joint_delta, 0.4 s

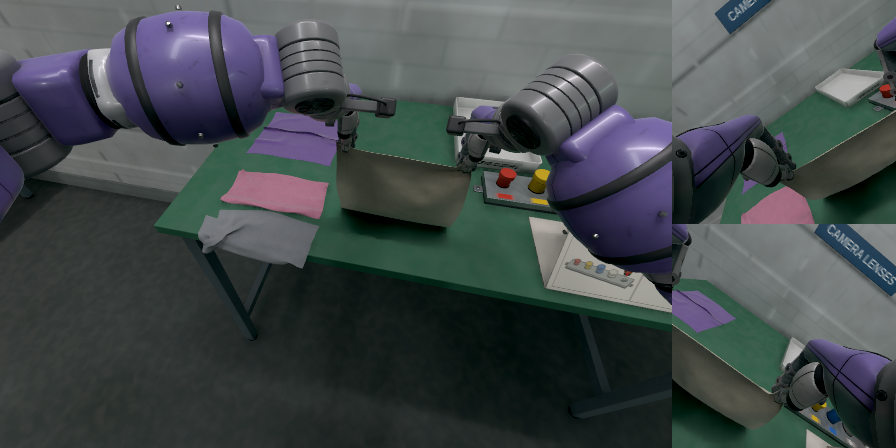R joints 73 31 -47 106 26 -87 48, 584 -117 213, 16 0 -99, 99 0 16, 0, tips 17 42 124, 25 48 125, 6 46 125, -11 43 56. L joints 104 38 -86 107 42 -75 73, 580 91 227, 16 0 -99, -99 0 -16, 0, tips 16 -41 125, 24 -47 125, 6 -48 126, -10 -43 56. Torso joints 475. Base. Head 12 50. Camera 140 16 540, 63 13 -77, 21 -98 0

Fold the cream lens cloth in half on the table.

R459523499566484483527501t505542472i490477488m497479485r500500500 L479522497567474473536501t506456472i492521488m497522484r500500500 B500500500
